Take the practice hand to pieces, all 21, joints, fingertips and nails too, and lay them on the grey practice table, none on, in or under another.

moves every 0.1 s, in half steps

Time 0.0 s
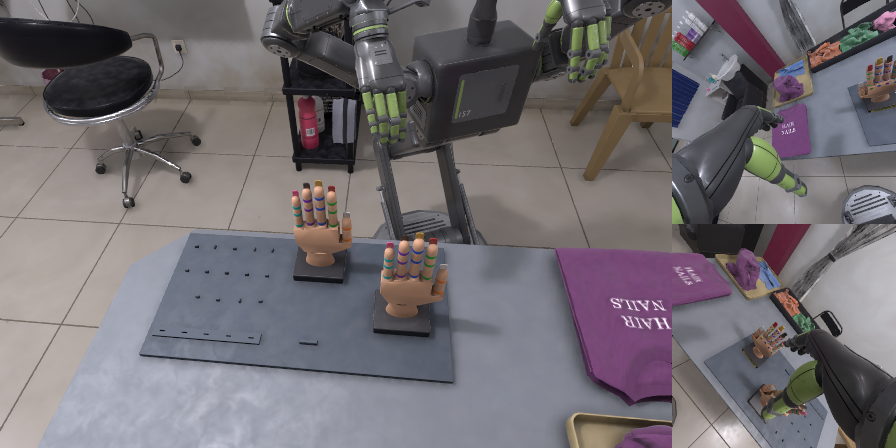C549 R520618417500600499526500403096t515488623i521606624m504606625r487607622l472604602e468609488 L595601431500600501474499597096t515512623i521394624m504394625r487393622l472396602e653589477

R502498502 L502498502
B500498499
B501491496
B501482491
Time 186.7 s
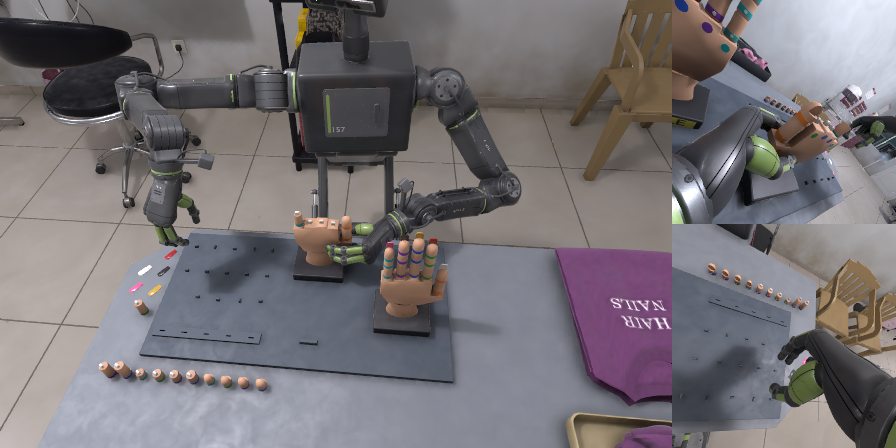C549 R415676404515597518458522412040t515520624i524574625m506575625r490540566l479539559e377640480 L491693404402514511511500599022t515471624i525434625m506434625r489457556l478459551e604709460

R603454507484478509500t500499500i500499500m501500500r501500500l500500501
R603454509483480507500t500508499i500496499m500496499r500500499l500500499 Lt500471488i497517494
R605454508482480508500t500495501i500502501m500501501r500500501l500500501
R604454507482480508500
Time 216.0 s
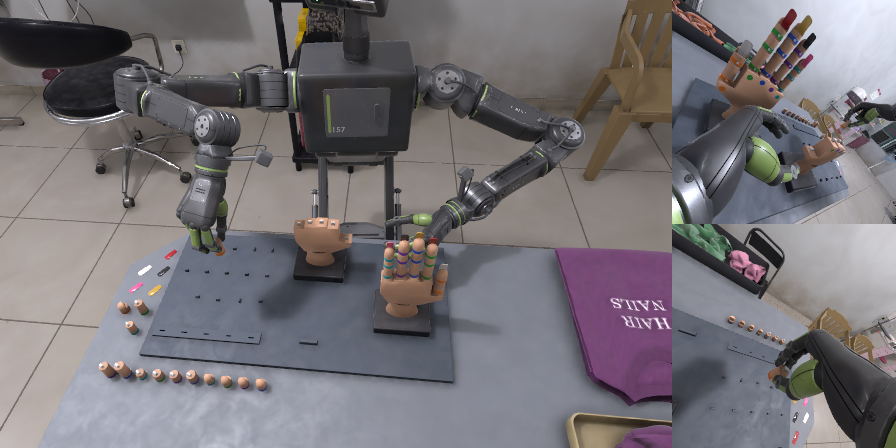C549 R433665384499600497463497407012t515534624i524560625m505561625r490543556l478542551e388626461 L524686403402517509510500600050t515486624i524421625m506420626r490459565l479461559e634672467

R466510492498506501500e494506511 L536492509500498496500e520418507
R459512491498508501500 L544490508500498496500
R452516488498510501500 L552490515500498496500
R444522484500510500500 L560488520500496494500
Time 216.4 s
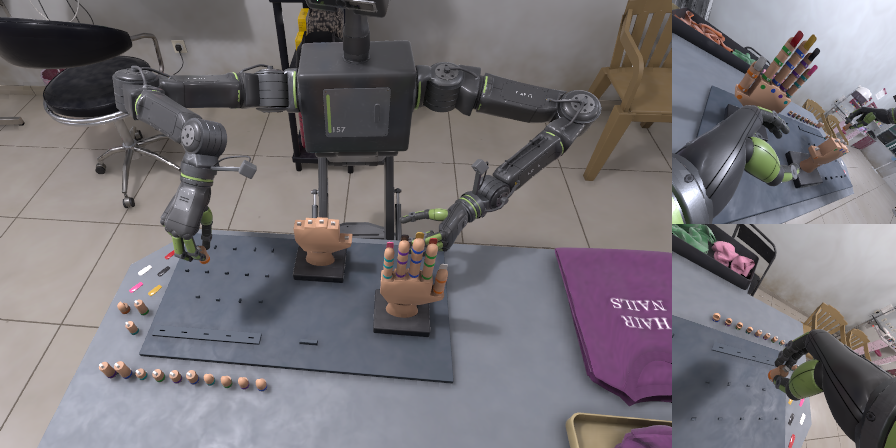C549 R424669382498600497457496410012t515534624i524560625m505562625r490543556l478542551e385628463 L534684405402521508508500600050t515486624i524421625m506420626r490460566l478461560e639655471

R442520485498510501500 L561488522500496494500
R450518488498510501500 L553490519500498494500
R457516490498510501500 L546490518500498496500
R459514489498508501500 L543492515500498496500
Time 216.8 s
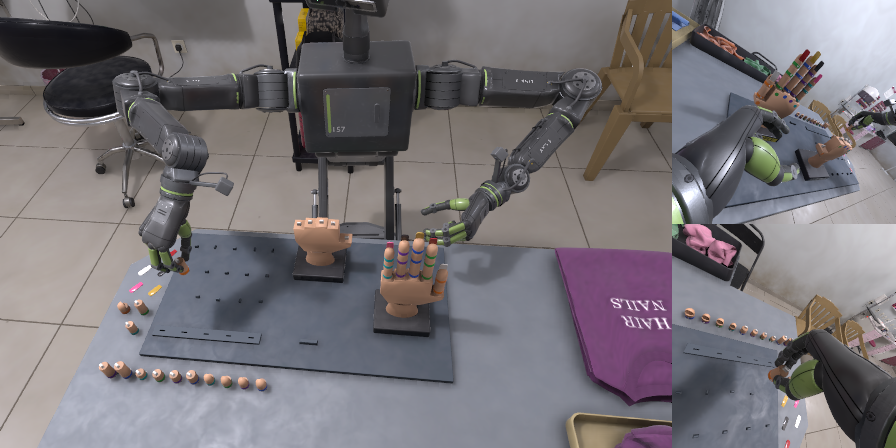C549 R413673379498600496451495413012t515534624i524560625m505562625r490543556l478542551e383631465 L546682408403525505505500600050t515486624i524421625m506420626r490460566l478461560e642651485

R459514489498508501500 L542492513500498496500
R457514490498508501500 L545492514502498495500e503520555
R459514489498508501500 L546492516501496493500e502500551
R456516488498508501500e499504503 L547492515500496494500e501478543
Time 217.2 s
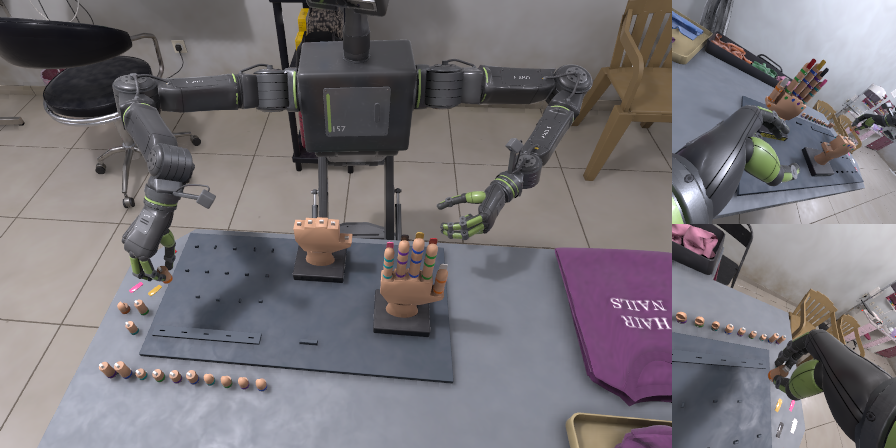C549 R404676376497600495446495416012t515534624i524560625m505562625r490543556l478542551e382633466 L555681411404528502502499600050t515486624i524421625m506420626r490460566l478461560e642654497

R456516488499508503500 L546492516500498494500e501478539
R456514488498508501500 L549488514500498494500e498482542
R441522483498512501500e499502503 L567484520500496494500e493476555
R417532476498516501500e500516494 L589484526501494491500e487464568
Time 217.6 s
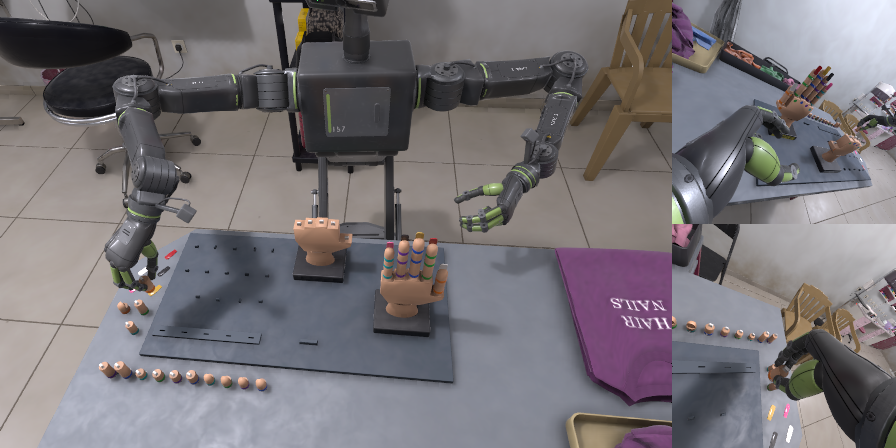C549 R393681373496600495440494420012t515534624i524560625m505562625r490543556l478542551e382634466 L567679414405533500500499600050t515486624i524421625m506420626r490460566l478461560e641650507

R406536472498518501500t502518493i498490496 L602482531500494489500e483454568
R404542473498518501500t502521492i498489495m500489495 L604480533499494487500e480448560
R414556475496516502500t502524491i497488495m500488495 L601480530500494489500e479444548
R431572479496512502500t503527489i497487495m500487494 L594482528500494489500e479446533
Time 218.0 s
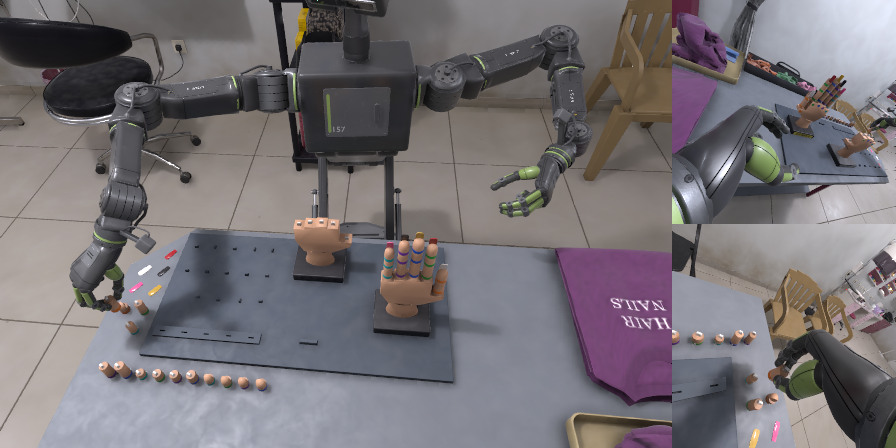C549 R373691367495600495430493429011t515534624i524559624m505561625r490543556l478542551e383638463 L589675421409541495494500600050t515486624i524421625m506420626r490460566l478461560e637639520

R458578487498508501500t503528488i497486495m500486494 L576486522499494492500e482456525
R484572494 L552490515500496494500e488466512
R499558498t503527489m500487494 L527494508e494480502
R502538499t502521492i498489496m500489495
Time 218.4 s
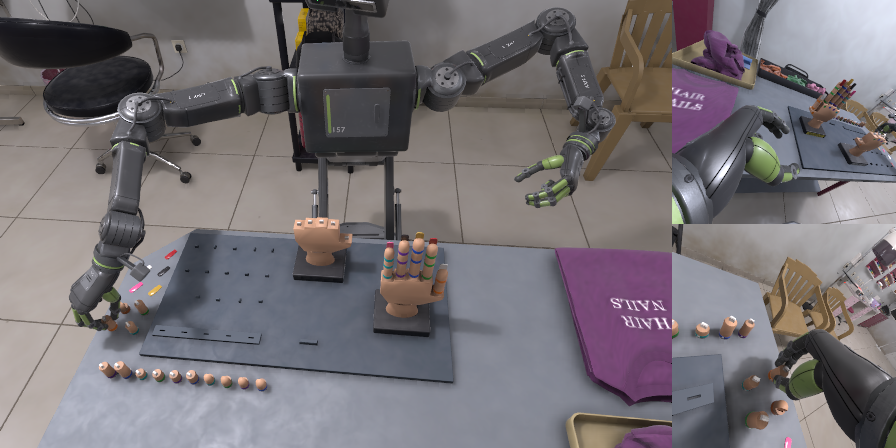C549 R368706366494600495428492431011t515534624i524559625m506561625r490543556l478542551e384643460 L601673424411545492491500600050t515486624i524421625m506420626r490460566l478461560e634631523

R502518499t501516494i498491496m500491496r500501500 L503498501
R501506502i498492497m500492497
Rt501516495 L500500500
Rt502517494
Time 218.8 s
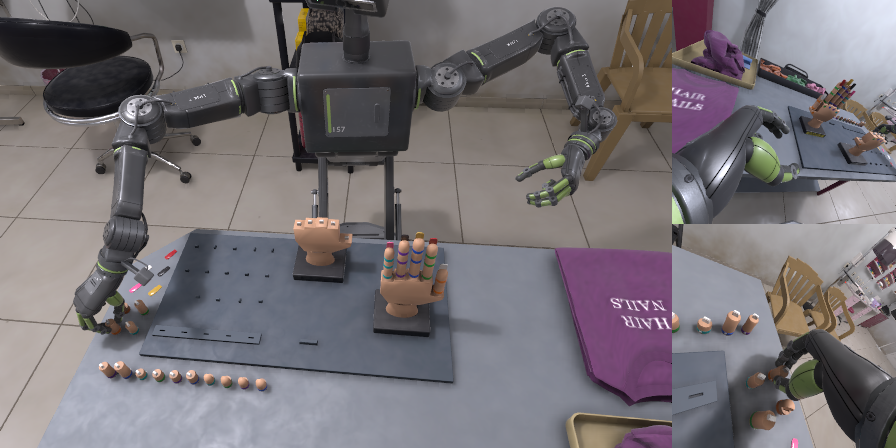C549 R368709366494600494428492431012t514533624i523559625m506561625r490543556l478542551e384644459 L601673424411545492491500600050t515486624i524421625m506420626r490460566l478461560e634631523

R500498500t502518494i498491497m500491496
hold
hold
R501500497i499490496 L499500498
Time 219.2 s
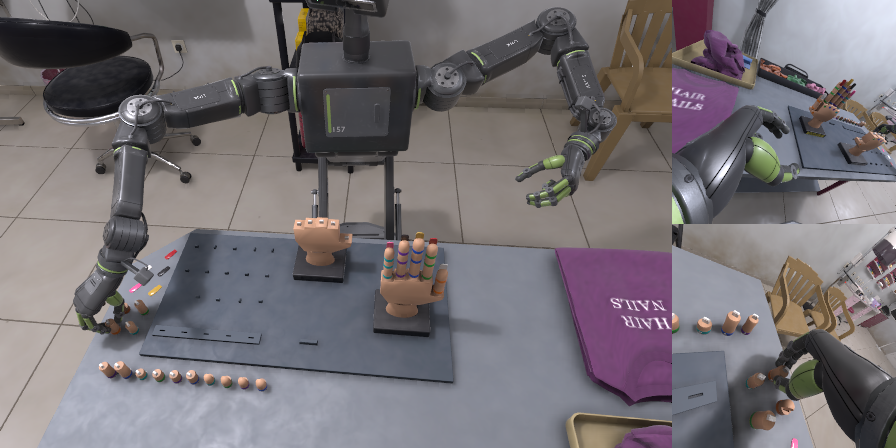C549 R368709366494600494428492431012t515533624i523560625m506561625r490543556l478542551e384644459 L601674424411545492491500600050t515486624i524421625m506420626r490460566l478461560e634631523

hold
hold
hold
Rt502516495i498493498m500492497
R501500502t501507498i499497499m500497499
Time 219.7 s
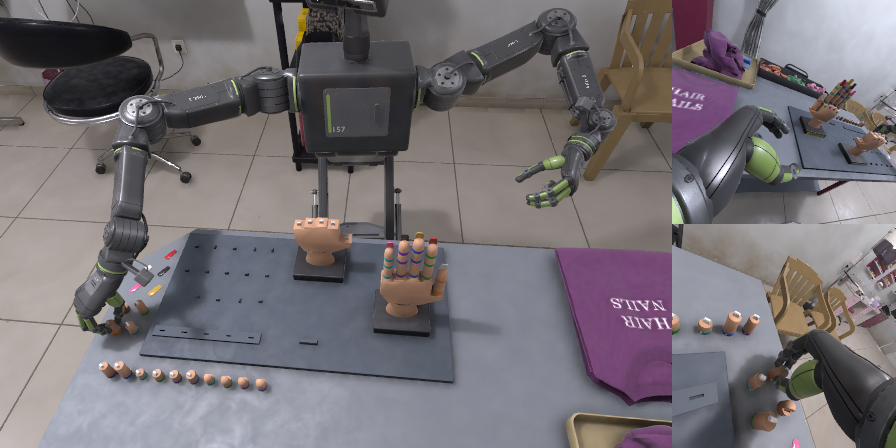C549 R368709365494600494428492431012t515533624i524559624m506561625r490543556l478542551e384644459 L601674424411545492491500600050t515486624i524421625m506420626r490460566l478461560e635631523

Rt500499500i500501500m500501500
Rt500497500i500502500m500503500
Rt500495500i500504500m500504500
R498496501t500485500i501514500m500514500r500498503l501498502
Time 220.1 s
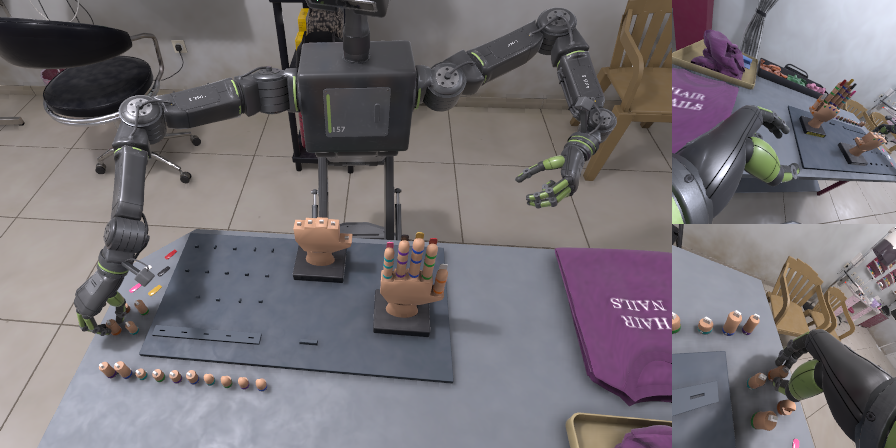C549 R368709365494600494428492431018t515530624i524562625m506564625r490543556l478542551e384644459 L601674424411545492491500600050t515486624i524421625m506420626r490460566l478461560e635631523

R498484501t500485500i500515500m500513500r500499503l501498503
R500466500t500490500r500498506l501498506
R508442503500498500500r500500504
R521426509503496501500r500500502l500499503
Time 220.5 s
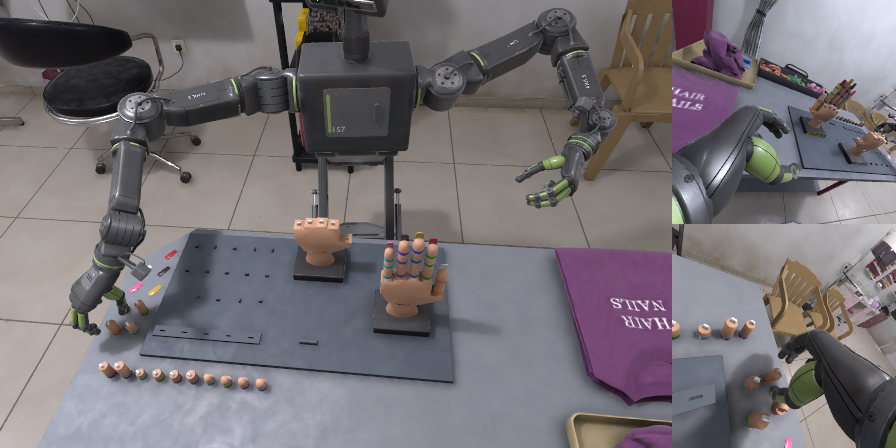C549 R368702366494600494428492431046t515516624i524577625m506577625r490541562l479539557e383642461 L601674424411545492491500600050t515486624i524421625m506420626r490460566l478461560e635631523

R551428518502490499500i500501501r500500502l500500502
R579440528502484499500r500500502l500500502
R594452535502478499500
R600458537504478498500r500500502
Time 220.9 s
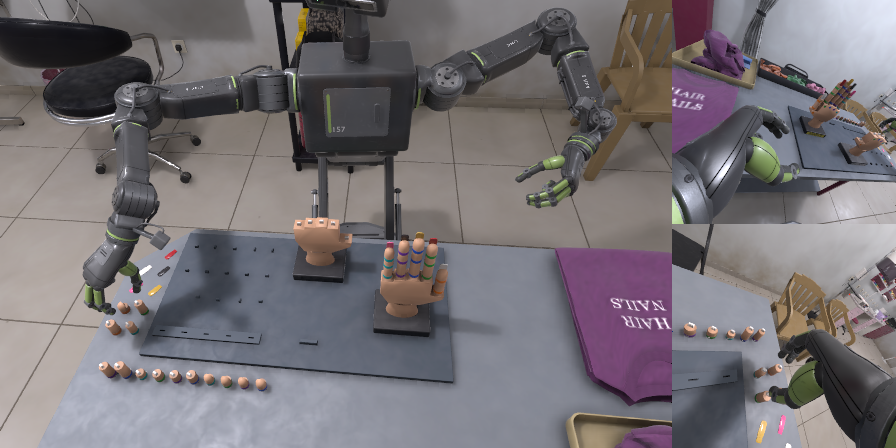C549 R383689371495600494436492423047t515516624i524578626m506577625r490541564l478539559e381639466 L601674424411545492491500600050t515486624i524421625m506420626r490460566l478461560e635631523

R601462536504478498500 L500498500
R601464536504478498500r500499501e502480506
R601464536504478498500r500499501
R603462535504478498500
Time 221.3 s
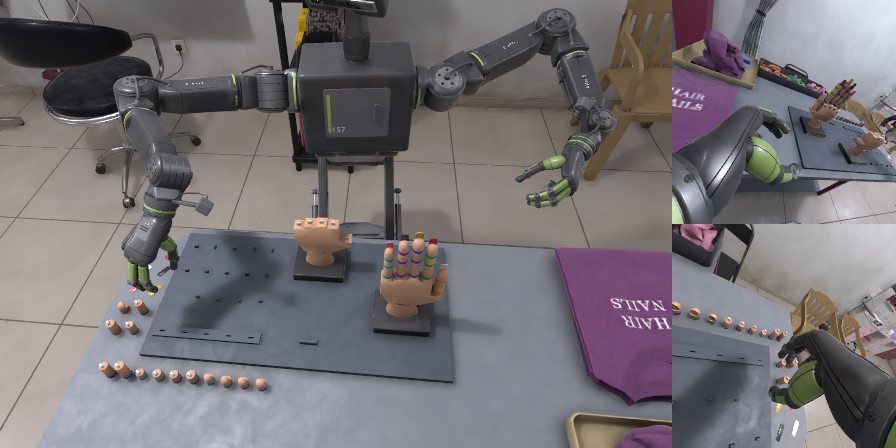C549 R405681378496600495449494414047t515516624i524578626m506577625r490541565l479539559e381635468 L601674424411545492491500600050t515486624i524421625m506420626r490460566l478461560e635632523

R603462535506476498500
R603462535506476498500
R601464534504478498500
R601464534504478498500e521468476
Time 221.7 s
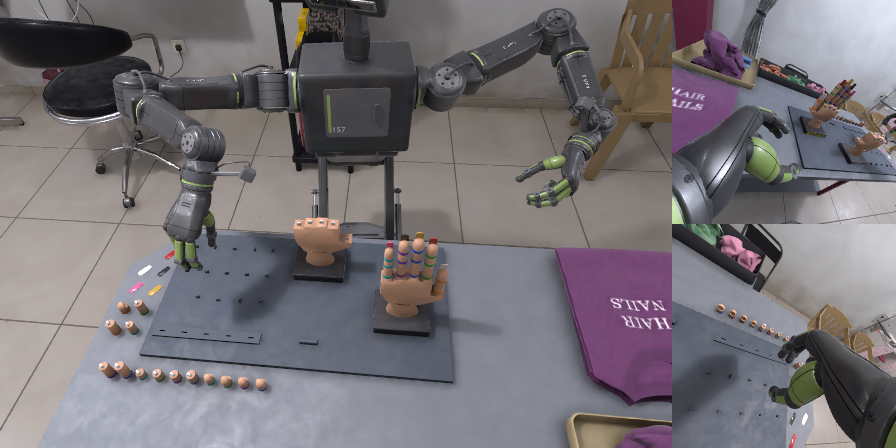C549 R427673386498600497465496407047t515516624i524578626m506577625r490540566l479539559e384631465 L601674424411545492491500600050t515486624i524421625m506420626r490460566l478461560e635631523

R601464534503478497500e525460477
R601464536504478498500
R601470536504480498500
R603476535504482498500
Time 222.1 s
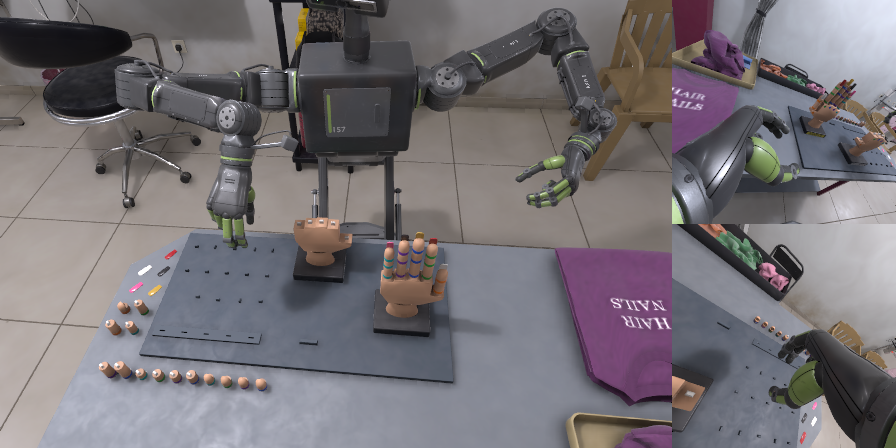C549 R450665393499600499480498402047t515516624i524578626m506577625r490540566l479539559e390622459 L601674424411545492491500600050t515486624i524421625m506420626r490460566l478461560e635631523

R603488535501486497500
R603496535501490497500e558458457
R601508536502492499500e566458455
R594514533
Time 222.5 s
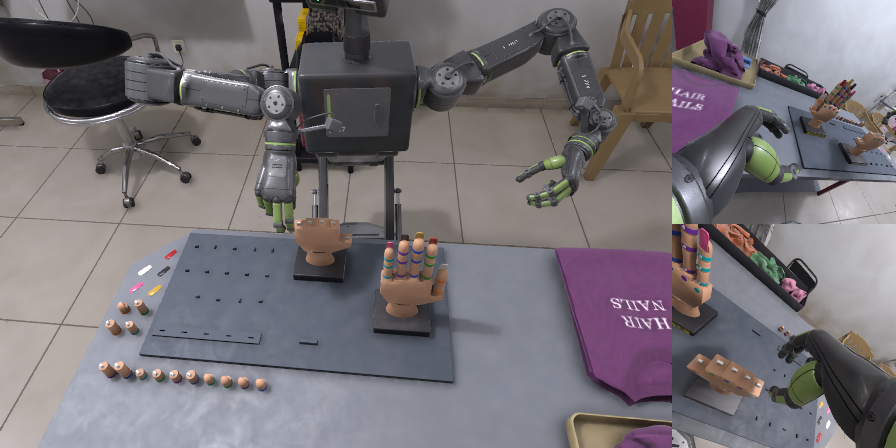C549 R472664401499600500488499401047t515516624i524578626m506577625r490540566l479539559e403613449 L602674424411545492491500600050t515486624i524421625m506420626r490460566l478461560e635631523

R571516525
R546512516
R521506509
hold
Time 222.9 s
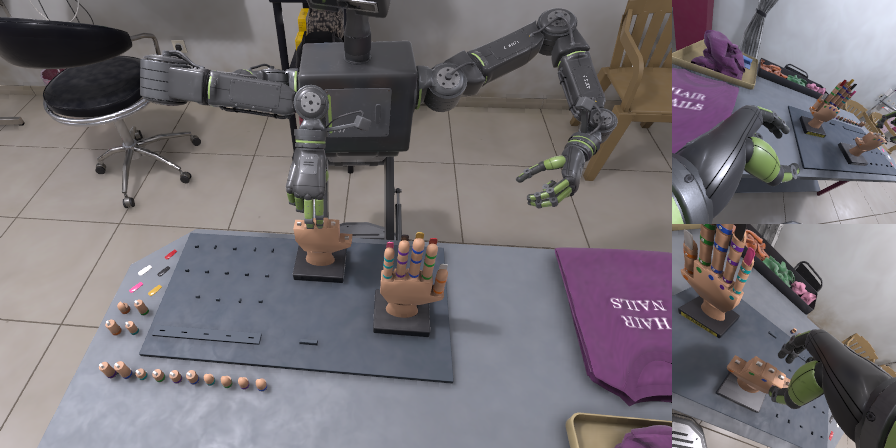C549 R484667405499600500489500401047t515516624i524578626m506577625r490540566l479539559e412610443 L602674424411545492491500600050t515486624i524421625m506420626r490460566l478461560e634631523

hold
hold
hold
hold
R498526501t500512500i500487500m500488500
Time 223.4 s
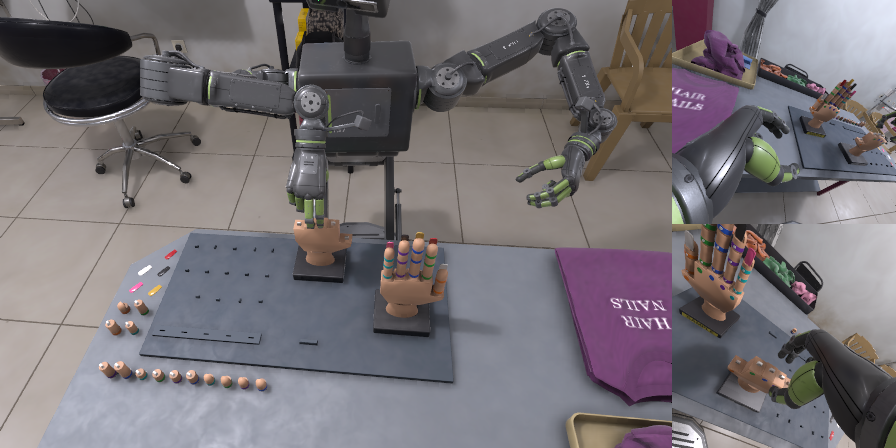C549 R484667405499600500489500401047t515516624i524578626m506577625r490540566l479539559e412610443 L602674424411545492491500600050t515486624i524421625m506420626r490460566l478461560e634631523

R498550501
R498550501t500512500i500488499m500488500
R498536501t500503500i499497499m500498500
R500522504t500499500i499497499
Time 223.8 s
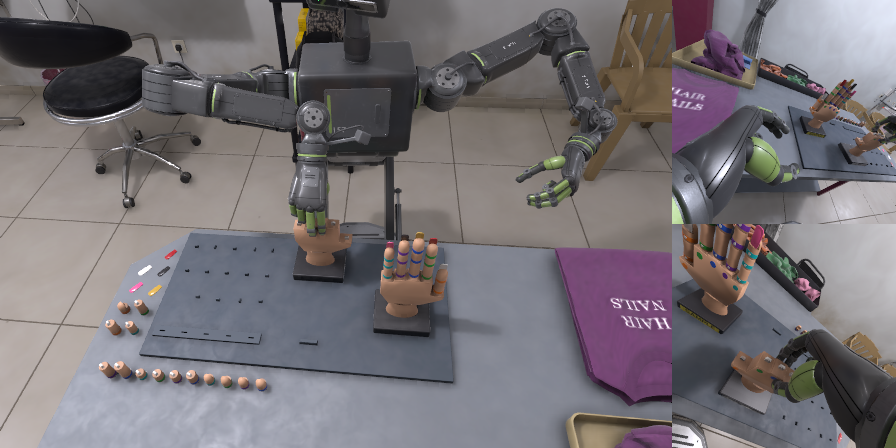C549 R484676404500600500489500401025t515527625i524567626m506567626r490540566l479539559e412614440 L601674424411545492491500600050t515486624i524421625m506420626r490460566l478461560e634631523

Rt501511497i499492498m500494497r500500499l500500499
Rt503523492i498485496m500488495r500500497l501500498
Rt504530488i497481494m499484493l501501497
Rr500500497
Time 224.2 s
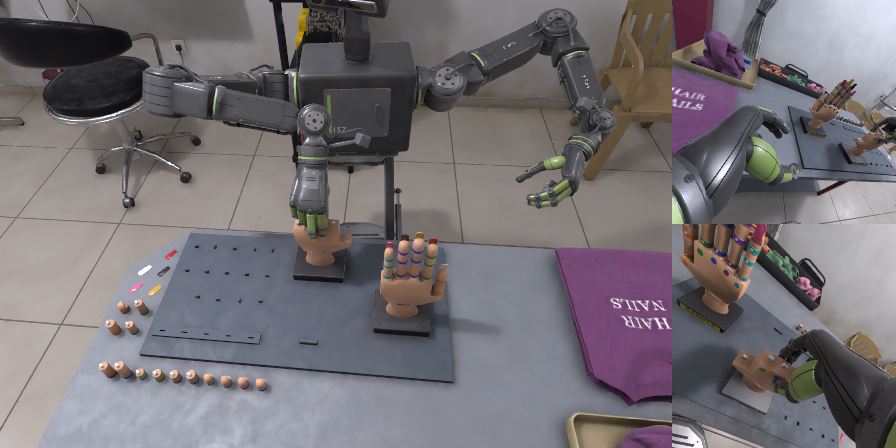C549 R484677404499600500489500401022t515529624i524567626m506567625r490540563l479539557e413615440 L602674424411545492491500600050t515486624i524421625m506420626r490460566l478461560e634631523

Ri498481494m499484494r500500497l501500498
Rr500500497l500500498
Rr500500497l500500498
hold
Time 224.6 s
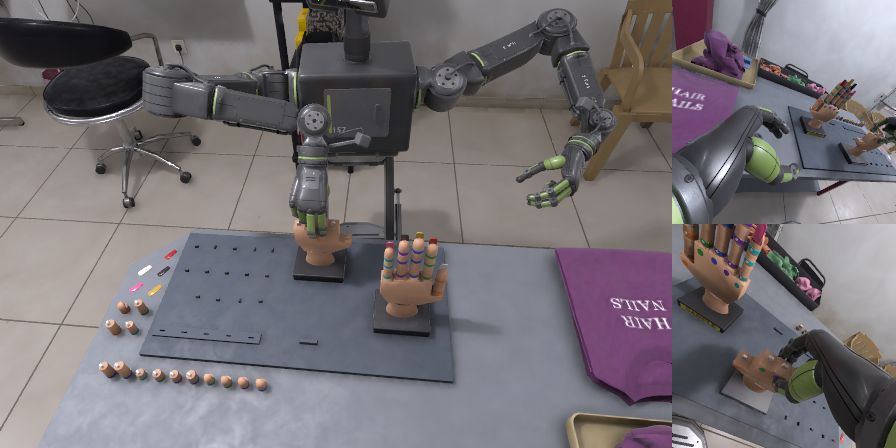C549 R484677404500600499489499401022t515530624i524566626m506567625r490540560l479540554e413615440 L601674424411545492491500600050t515486624i524421625m506420626r490460566l478461560e634631523

Rt503527490r500501497l500501498
R499494503
R497488503t503526490i497482494m500485494l500501498
R497482503t503525490r499501499
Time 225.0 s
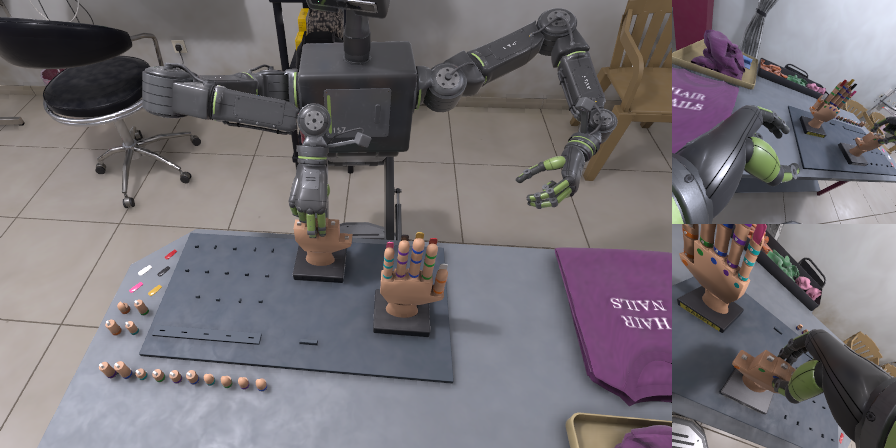C549 R484677404499600500489500401022t515529624i524566626m506566625r490541557l478541552e413614440 L602674424411545492491500600050t515486624i524421625m506420626r490460566l478461560e634631523

R500474504t502524491i497483495m500486495l500501499e498484510
R499460503m499487495r500501499e499478513
R497460503i498485495m499488495r500501499
R498476501t503524492i498486496m499489496r500501499
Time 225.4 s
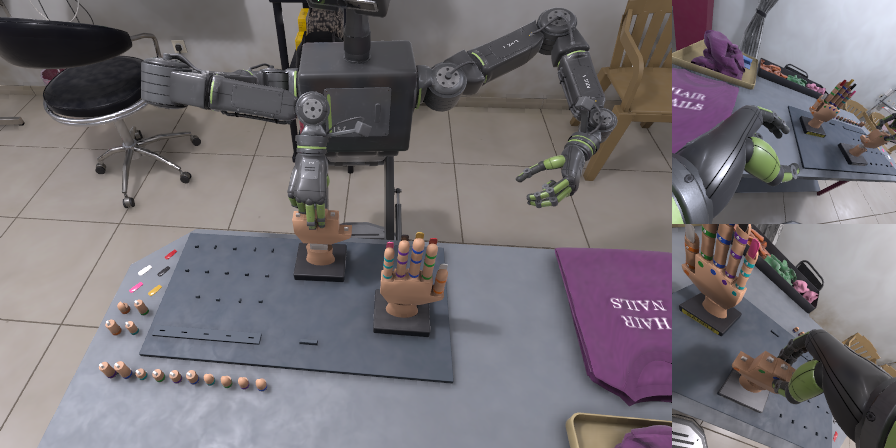C549 R484670405499600500489500401022t514528624i524565626m506566625r490542556l478542551e412611442 L602674424411545492491500600050t515486624i524421625m506420626r490460566l478461560e635631523

Rt503523493i498487496
R497496499t503522493m499490496
hold
Rt503521493 B500501501
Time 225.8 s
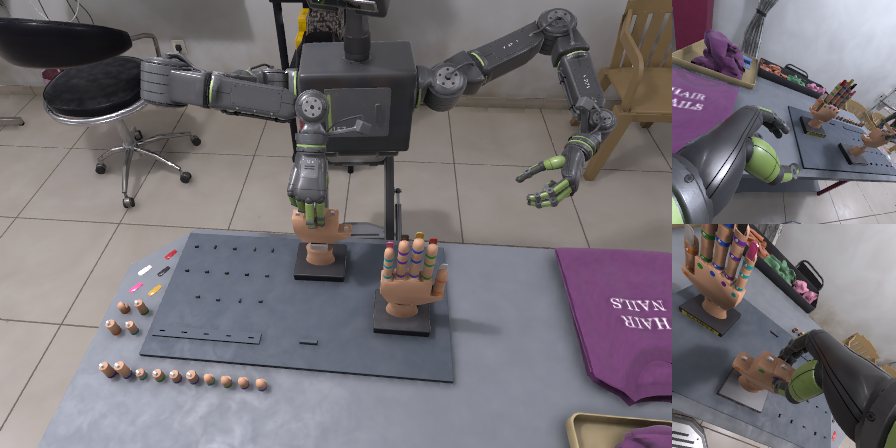C549 R484670405499600500489500401023t514528624i523565626m506566625r490543556l478542551e412611442 L602674424411545492491500600050t515486624i524421625m506420626r490460566l478461560e635631523

B495508509
Rt503522493m500490496 B487520523
Rt503523492 B479533538
B473541548
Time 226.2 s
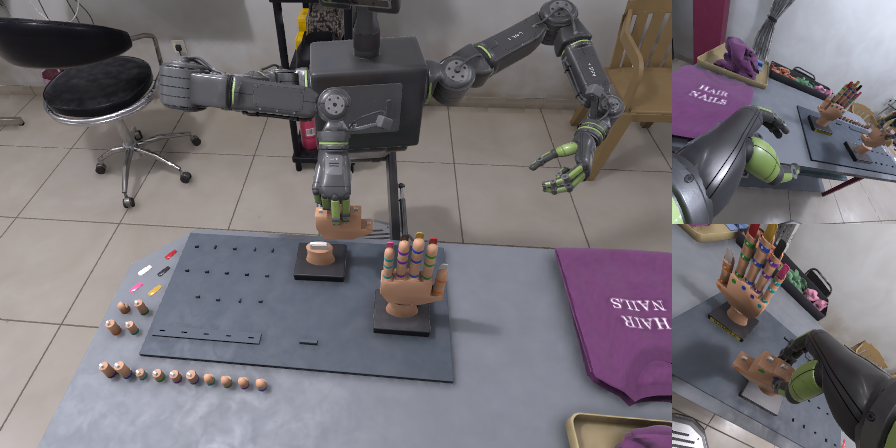C549 R501670409500600500497500400023t515528624i523565626m506565625r490543556l478542551e424611441 L617673437412545486484500599050t515486624i524421625m506420626r490460566l478461560e641631535

B471544551
B474540546
B480531536
B489518521
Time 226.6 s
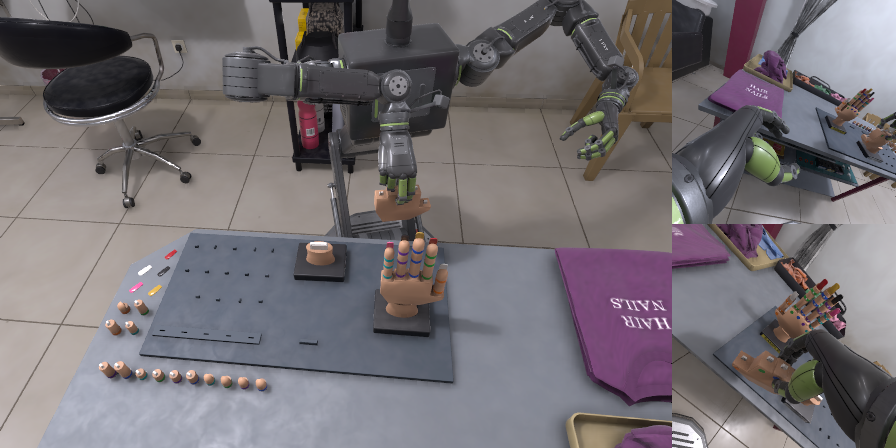C549 R531669421499600499509499400022t515528624i523565626m506565625r490543556l478542551e450611441 L642674463414545474471500596050t515486624i524421625m506420626r490460566l478461560e652631564

hold
hold
hold
hold
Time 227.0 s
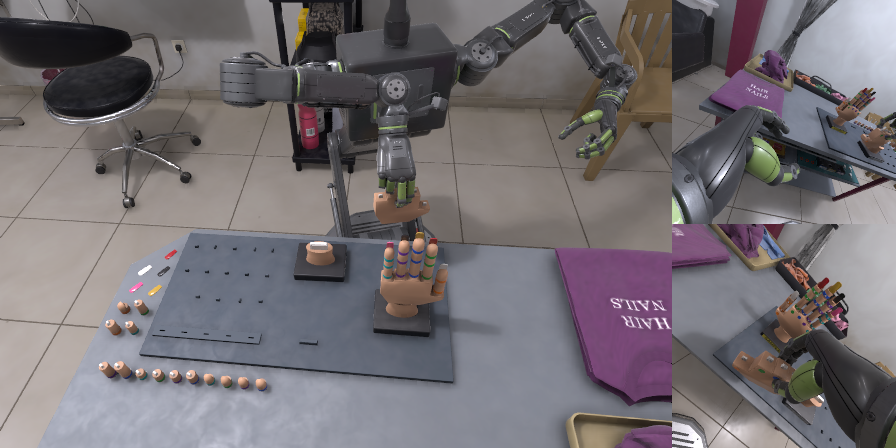C549 R529670419500600500509500400022t515528624i523565626m506565625r490543556l478542551e452611441 L640674462415545474471500596050t515486624i524421625m506420626r490460566l478461560e653631566

hold
hold
hold
hold
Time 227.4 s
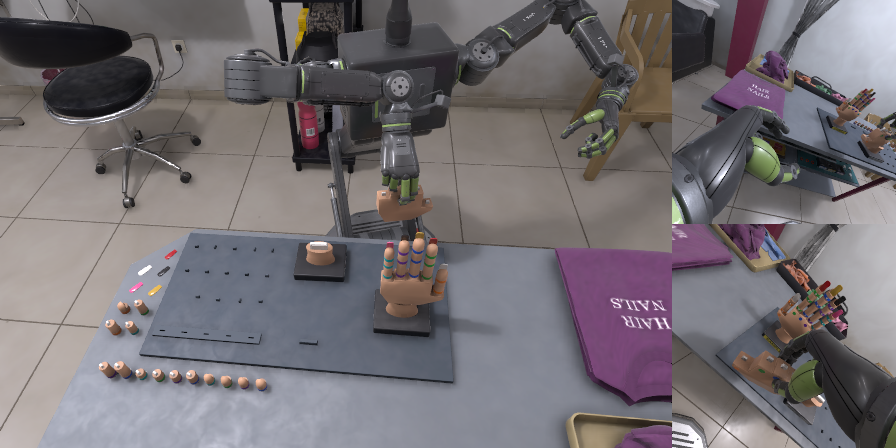C549 R531670420499600500510500400022t515528624i523565626m506565625r490543556l478542551e453611441 L642674463414545474471500596050t515486624i524421625m506420626r490460566l478461560e653631566

hold
hold
R517498493500502500500
R536498483500504500500t502524492i498486495m500489496
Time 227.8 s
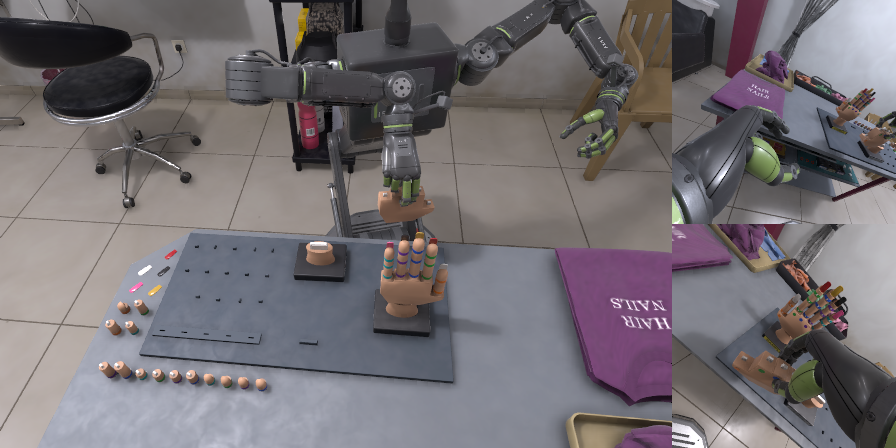C549 R533670419499600500509500400022t515528624i523565626m506565625r490543556l478542551e454611441 L641674463415545474471500596050t515486624i524421625m506420626r490460566l478461560e653631566

R558498471500508500500
R572498462500510500500
R583496456500512498500
R589496455500514498500
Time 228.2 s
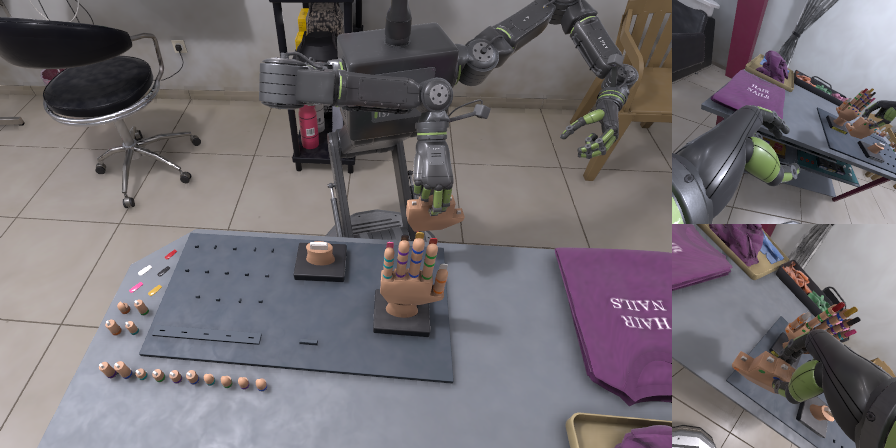C549 R549669410500600501501501400022t514528624i523565625m506566625r490543556l478542551e471610436 L642674463415545474471500596050t515486624i524421625m506420626r490460566l478461560e653631566

R591496455498514498500
R591498455498512498500
R586500447498510498500
R576504439500510498500
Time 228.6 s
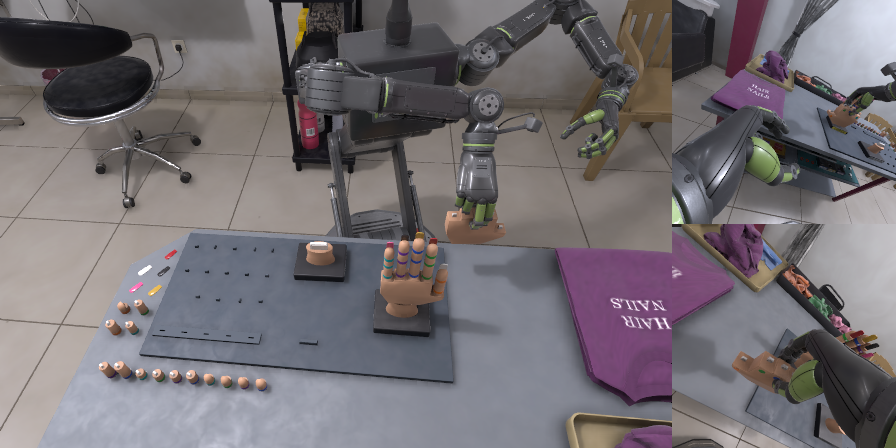C549 R569670399499600500492500400022t514528624i523565625m506566625r490543556l478542551e493613434 L642674463415545474471500596050t515486624i524421625m506420626r490460566l478461560e653631566

R561508424500508498500
R542514411498504498500e563564488
R524526408e547584481
R510542413e537592483
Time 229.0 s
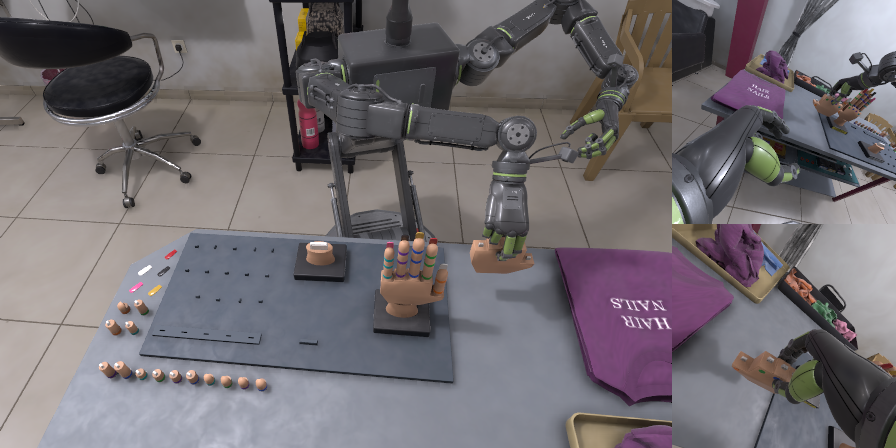C549 R577675381499600501489501401022t514528624i523565625m507566625r490543556l478542551e507626432 L642674462415545474471500596050t515486624i524421625m506420626r490460566l478461560e653631566

R503566440e524584485
R498586470
R498580490498500498500
R498564498e499550494
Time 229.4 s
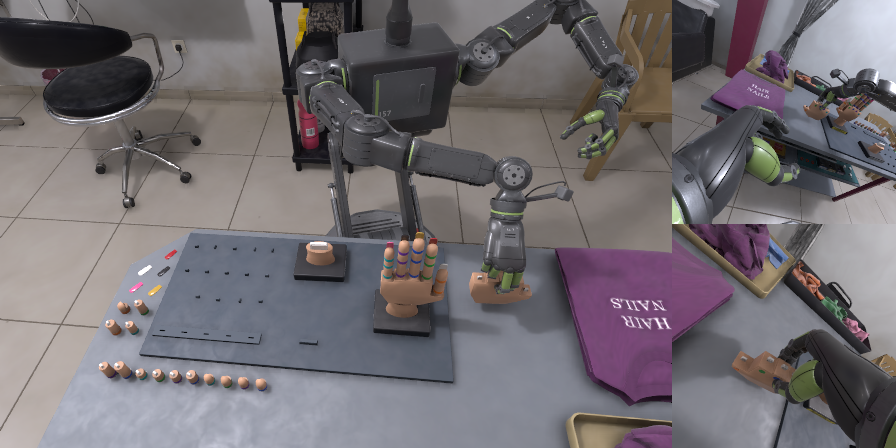C549 R578692374500600500489500401022t514528624i523565625m507566625r490543556l478542551e510640430 L642674462415545474471500596050t515486624i524421625m506420626r490460566l478461560e653631566

R496544503e499546494
R496528503e500526498
R498510500
hold
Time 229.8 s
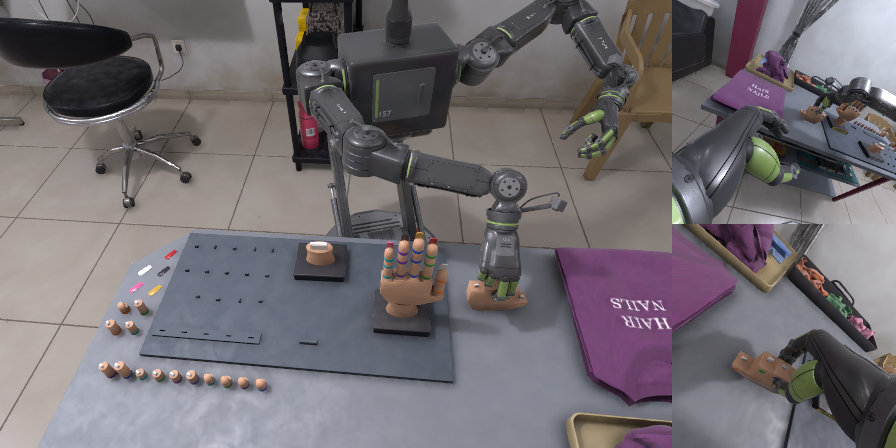C549 R578698374500600500489500401022t514528624i523565625m507566625r490543556l478542551e509647429 L642674462415545474471500596050t515486624i524421625m506420626r490460566l478461560e653631566

hold
R496496501
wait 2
R496496503
R494496503t504524492
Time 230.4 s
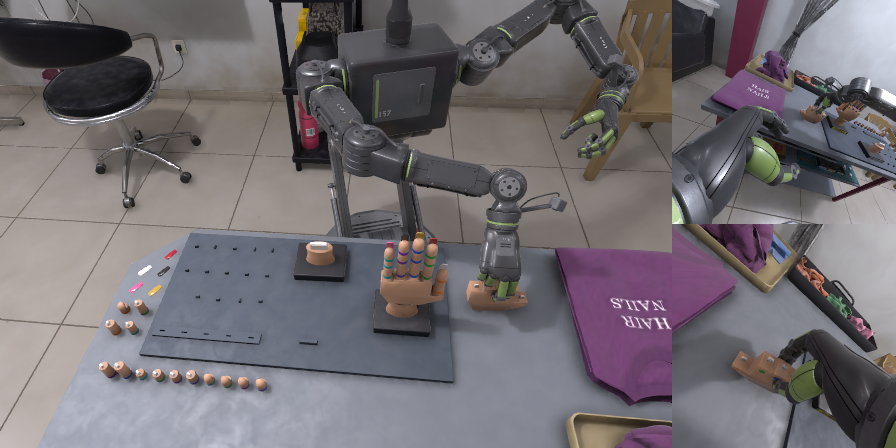C549 R577698374500600500489500401022t514528624i523565625m507566625r490543556l478542551e509647429 L642674462415545474471500596050t515486624i524421625m506420626r490460566l478461560e653631566

hold
hold
hold
R498498502t502513497i499493498m499494498
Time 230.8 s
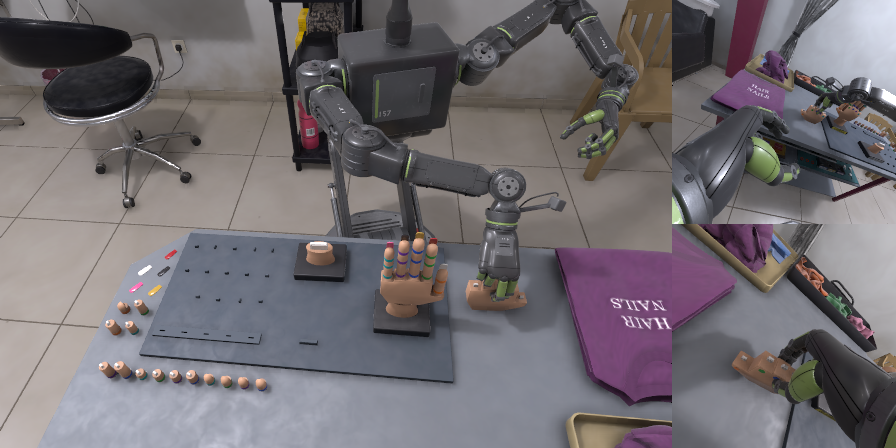C549 R577698374500600500489500401022t515528624i523565625m506565625r490543556l478542551e509647429 L642674462415545474471500596050t515486624i524421625m506420626r490460566l478461560e653631566

R498500502t499500500i500499500m500499500
Rt500498500i500502500m500502500
Rt500497500i500504500m500505500
Rt500491500i500510500m500511500r500499502l500499501
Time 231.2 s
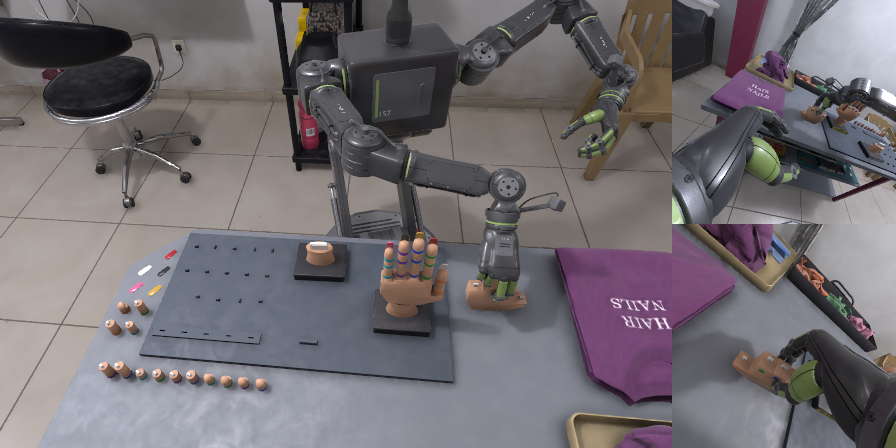C549 R577698374500600500489500401028t514525624i523568626m506568626r490543556l478542551e509647429 L642674462415545474471500596050t515486624i524421625m506420626r490460566l478461560e653631566

Rt500488500i500513500m500513500r500497503l500500503
Rt500491500i500509500m500508500r500498506l500499504
R498496500r500499504l501497504
R498484500t501499500l501498505
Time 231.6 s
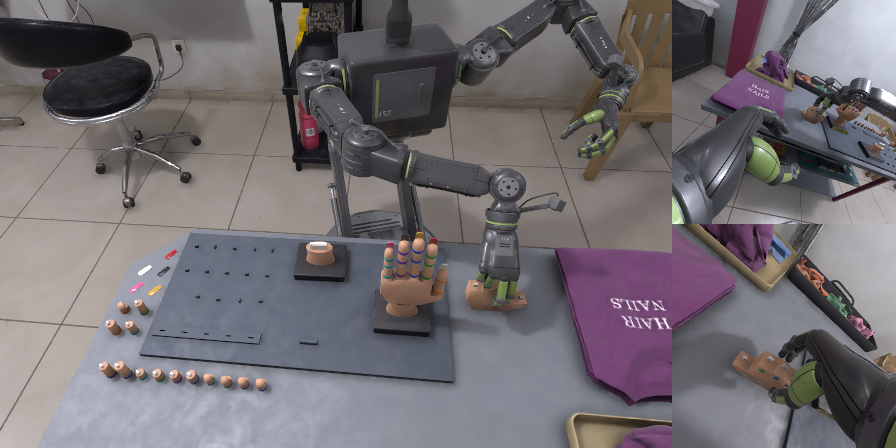C549 R577698374500600500489500401050t514514624i523579626m506579626r490540561l478540555e509647429 L642674462415545474471500596050t515486624i524421625m506420626r490460566l478461560e653631566

R498468502r500500502
R496446503r500500502
R494432509r500500502l500500502
R484430535r500500502
